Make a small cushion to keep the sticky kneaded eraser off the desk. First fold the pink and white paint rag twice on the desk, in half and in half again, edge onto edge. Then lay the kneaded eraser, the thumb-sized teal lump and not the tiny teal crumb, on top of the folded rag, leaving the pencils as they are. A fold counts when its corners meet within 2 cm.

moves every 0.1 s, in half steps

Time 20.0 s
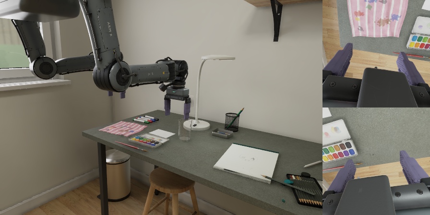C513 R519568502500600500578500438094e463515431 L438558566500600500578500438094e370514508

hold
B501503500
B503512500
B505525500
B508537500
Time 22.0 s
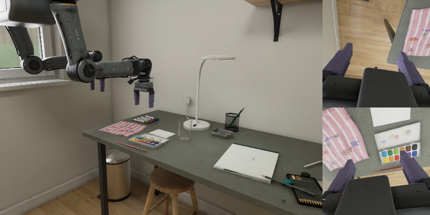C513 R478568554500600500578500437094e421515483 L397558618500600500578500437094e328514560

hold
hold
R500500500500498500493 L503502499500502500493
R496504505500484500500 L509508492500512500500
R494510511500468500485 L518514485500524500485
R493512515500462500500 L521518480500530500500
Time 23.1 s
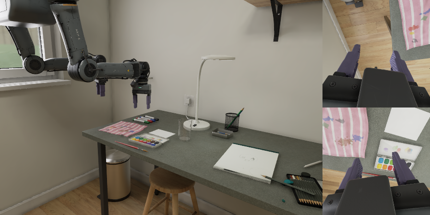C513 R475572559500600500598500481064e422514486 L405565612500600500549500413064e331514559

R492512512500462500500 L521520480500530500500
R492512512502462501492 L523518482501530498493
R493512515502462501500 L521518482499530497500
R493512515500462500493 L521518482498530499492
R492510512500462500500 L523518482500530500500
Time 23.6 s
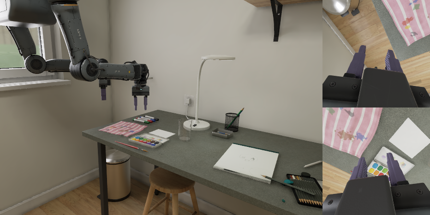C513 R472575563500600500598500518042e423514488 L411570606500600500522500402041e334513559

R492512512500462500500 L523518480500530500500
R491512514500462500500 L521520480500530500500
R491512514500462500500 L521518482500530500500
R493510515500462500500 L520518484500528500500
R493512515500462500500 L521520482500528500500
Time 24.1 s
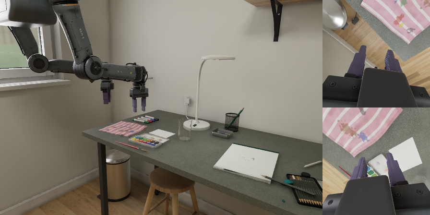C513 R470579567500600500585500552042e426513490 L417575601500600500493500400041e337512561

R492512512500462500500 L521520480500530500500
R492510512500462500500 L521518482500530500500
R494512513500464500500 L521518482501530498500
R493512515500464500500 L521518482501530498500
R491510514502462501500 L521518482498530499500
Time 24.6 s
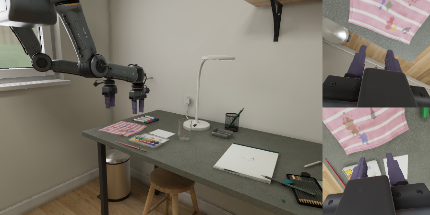C513 R468582570501600500561500579042e430511492 L423581596500600501465501406041e340511564

R492510512502464501500 L520516484498528499500
R496506507500478500500 L514510490500516500500
hold
hold
hold
R500502500
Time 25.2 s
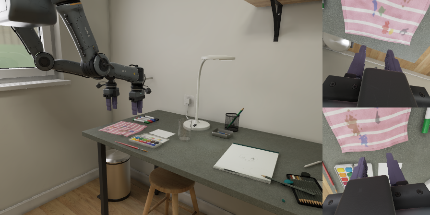C513 R467583572500600500547500588042e432510494 L425583594500600500453500411041e343509565

L501500498
R500500500 L501500498
L503500499500502500500
hold
hold
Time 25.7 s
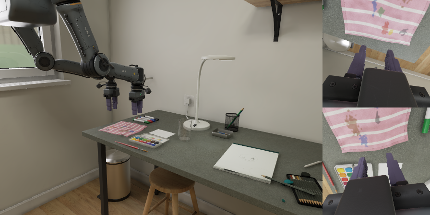C513 R467583572500600500547500588042e432510494 L426583594500600500453500412041e343509565

hold
hold
R500510500e497510501 L500510500e498512499
R500526500e497528501 L500526500e498528499
R498542499e499540502 L498540499e500540500
R500546500e502542501 L498544499e500542500
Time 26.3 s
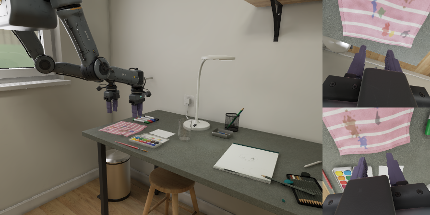C513 R467589572500600500547500588042e432515494 L426589594500600500453500412041e343514565

R502540501e500540500 L500540500e500542500
R500526500e497534501 L500528500e498534499
R498512499e497516501 L500512500e498516499
R500502500
hold
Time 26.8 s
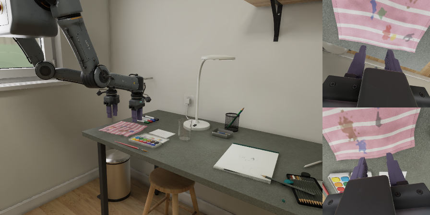C513 R467595572500600500547500588042e432522494 L426595594500600500453500412041e343521565

hold
hold
R505530491 L497530497
R509556484499500502500 L496556492500498500500
R508556484 L496558492
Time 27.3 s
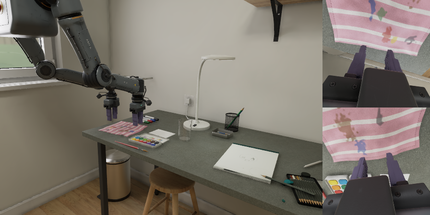C513 R468601570500600500547501588042e434521493 L425601593500600500453500412041e344520567

R505542491 L497544495
R503532497 L498534499
R500524500 L500524500
R500514500 L500512500
L500504500500500500497
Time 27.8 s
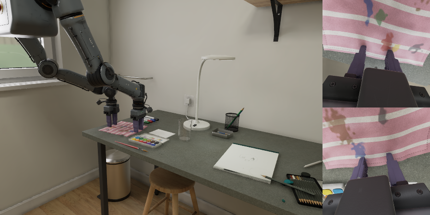C513 R469609569500600500547500588042e437520494 L425609592500600500454500411041e346519568

R498504499500498500497 L499504497500500500509
hold
hold
R499504497500500500496
hold
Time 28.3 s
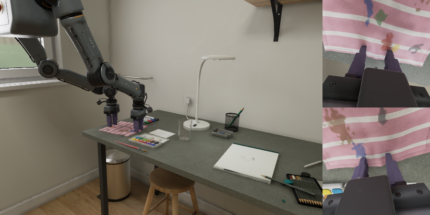C513 R469609569500600500546500589038e437520494 L425609592500600500454500411040e346519568

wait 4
R499504497500500500490 L496504499500500500490
R499506497500500500490 L496506499500500500490
R499506497500500500490 L496506499500500500490
hold
R497506497500502500490 L497504497500500500490
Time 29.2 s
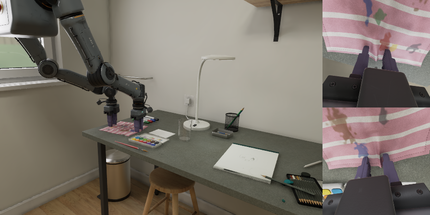C513 R469609569500600500546500589028e437520494 L425609593500600500454500411030e346519568

R497506497499502502490 L497504497500500500490
R497504497499500502490 L496506499500500500490
R497504497500500500490 L496506499500500500490
R497506497500500500490 L497506497499500502490
R497506497500500500491 L497506497499500502490
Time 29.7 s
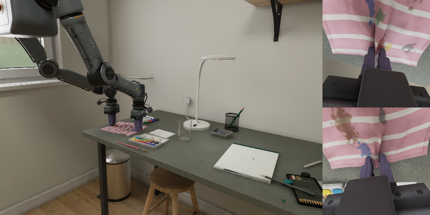C513 R469609569500600500547500588011e437520494 L425609592500600500454500411011e346519568

R497506497500500500492 L496504499500500500495
R497506497500500500495 L494504498500500500495
L496506499500500500495
hold
hold
hold
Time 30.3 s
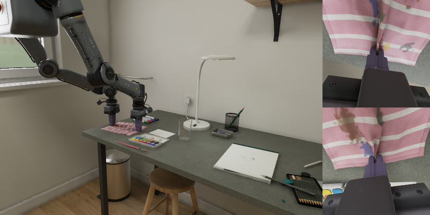C513 R469609569500600500547500588003e437520494 L426609593500600500454500411003e346519568

R496506499499500502490
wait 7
L494508498
hold
L495506496
hold
hold
hold
hold
R497504497 L494508498
hold
R496506499
hold
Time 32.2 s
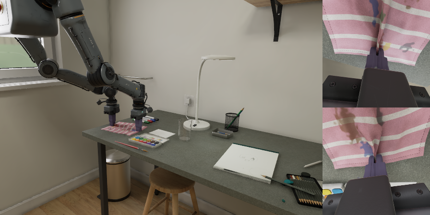C513 R469609569499600500547500588003e437520494 L425609593500600500454500411003e346519568

R497506497 L494506498
hold
hold
hold
L494508498
hold
hold
hold
hold
L494506498
hold
hold
L494508498
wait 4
R502482507501500498500 L500482506500500500500
R507456517503500497500 L507456517503500499500
R518438535505500497500 L520438536508500496500
R528434549508500496500 L528434549510500495500
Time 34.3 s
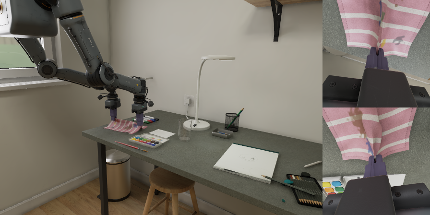C513 R471599574501600503547496588003e437520495 L428599598502600504454504412003e345519569

R532432557510500495500 L532432557510500495500
R530434556510500495500 L530434556510500495500
R529434554510500495500 L529434554510500495500
R524440548511500493500 L527440547510500495500
R507470511510500495500 L507472511508500494500
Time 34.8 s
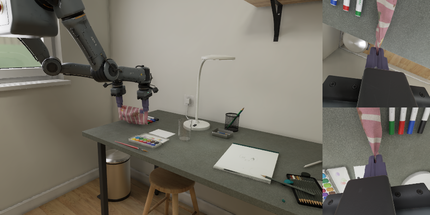C513 R479582589507599513546485587003e439517502 L436582612507599513454515412003e348516575

R484506467508500496500 L484506467508500496500
R467526441508500494500 L465526440510500495500
R466526438511500493500 L466524438513500494500
R471522442513500494500 L468520445513500494500
R470520444513500494500 L470520444513502494500
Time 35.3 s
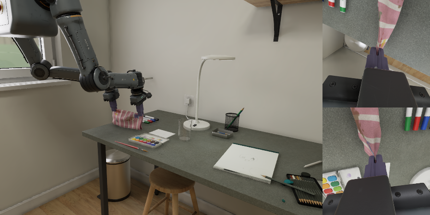C513 R471587573513597523545474585003e434524482 L428587597512596524455527415003e334522573

R467522441513500494500e482512403 L468522439511502493500
R467522441515500494500 L467522441511500493500
R466524442515498492500 L468524443513500494500
R471526446513498492500 L471528446513500492500
R476536452513500494500 L475536454511500493500
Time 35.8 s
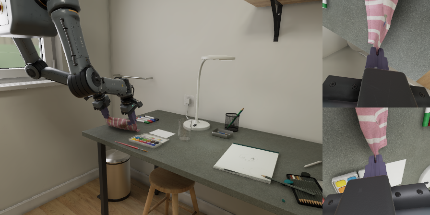C513 R463594558518592535543461582003e433524456 L419594581519592535457540419003e323521580

R479544461512500496500 L477544461510500495500
R482548467511500493500 L482548467510500495500
R485548470511500493500 L483548469510500495500
R486540472 L485540474506500496500
R489528477503500499521 L488528479503500499521
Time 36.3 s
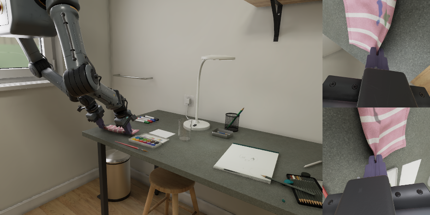C513 R458605549522588542541453578003e434521445 L414606572523588542459548422003e327519583

R493514489 L493514489
L497502495
R499498497 L499498497
L497498497
R496498492 L496496492
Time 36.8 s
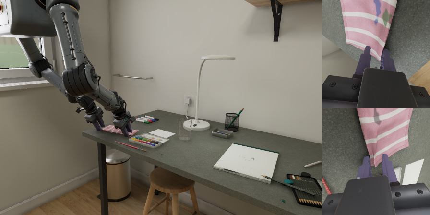C513 R457606548522588542541452578024e433520443 L413606571522588542459548422024e327520583

R494494487 L495494490
R491490482 L490490484
R491484482500502500500e490494480 L490484480
R492478487498514506500 L492468485496496501500
R494476494497528509500 L492456493491492501500
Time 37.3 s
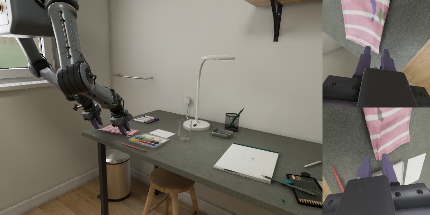C513 R455602544523589540548454575024e431519439 L411600567521589540461546420024e325519584

R499474497496534511500 L485458508489490503500
R496476499496534511500 L479468520488488504500
R496480501496534511500 L473480531488488504500
R492482504496534511500 L470490539489490503500
R489486507496532511500 L467496542491490503500
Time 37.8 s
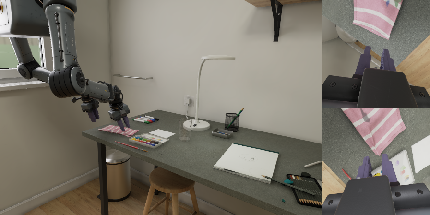C513 R454597544524592530572462559024e423522442 L405594573516593533467536413024e312522580

R488488511497532509500 L467496542491490503500
R489492515497534509500 L470494541491490503500
R485496520496534511500 L468494540491490503500
R482500522496534511500 L468494540491490503500
R483500520496534511500 L467496542491490503500
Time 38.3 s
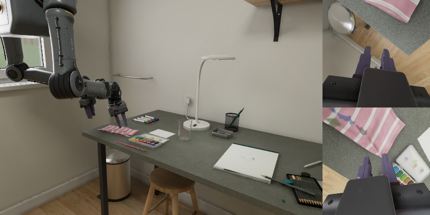C513 R450595548522596520590472533024e419525451 L396592584510596525475526407024e302524570

R484498518496532511500 L470496541491490503500
R482498522496532511500 L470494541489490503500
R482500522496534511500 L467494542491490503500
R483498520496534511500 L468496540491490503500
R481498519496532511500 L468494540491490503500
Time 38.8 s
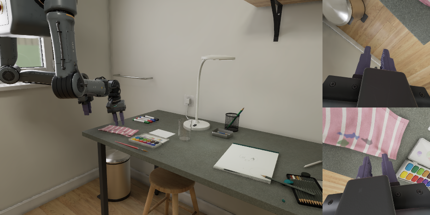C513 R445594554515598509599485500024e416527461 L386591596505599515484515402024e300526556

R483498520496532511500 L468494540491490503500
R483500520496532511500 L469494542491490503500
R484498522496534511500 L467496542491490503500
R483498520496534511500 L468496540491490503500
R483498520496534511500 L468494540491490503500
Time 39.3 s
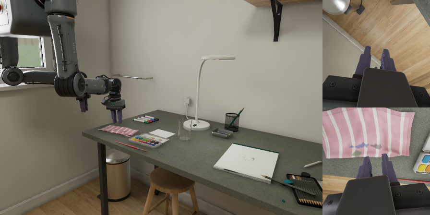C513 R440594559506600502595495469024e413528472 L377590608502600505493505400024e307528547

R483500520496534511500 L470494541491490503500
R485500520497530509500 L471496537491490503500
R490500511498518506500 L482496523495494503500
hold
R501500498
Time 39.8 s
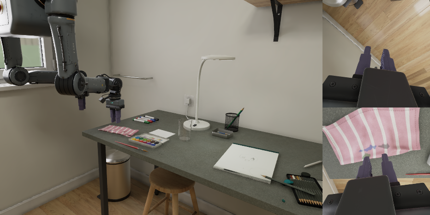C513 R437594562500600500588500453024e410528479 L372589614500600500499500400024e314528546

hold
hold
hold
R506526519500496500511
R513552538500494500520
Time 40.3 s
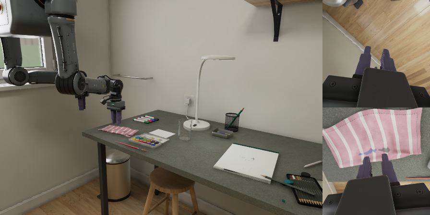C513 R438598565500600500589500455024e410527481 L372589613500600500499500400024e314528546

R511554544499494502500
R508548534500494500500
R505540516
R503528503
R500514500
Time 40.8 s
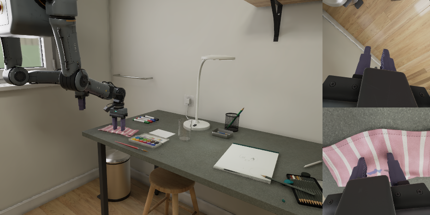C513 R440609571500600499590500457044e409525493 L372589614500600500499500400024e314528546

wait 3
R500504500
hold
R501506498
hold
hold
R499504497500500500490
R499504497500500500490
R501506498500500500490
